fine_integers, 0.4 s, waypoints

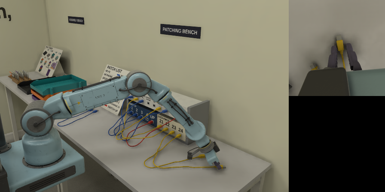R 663 -429 770, 41 -38 -83, -69 -73 0, 22. Base. Camera -250 -969 1446, 62 71 -33, 75 -66 0
66320,-42890,77050,26170,-10452,8003,2199,0,0,0

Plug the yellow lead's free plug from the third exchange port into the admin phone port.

66459,-42997,76525,26169,-10434,8015,799,0,-1,2
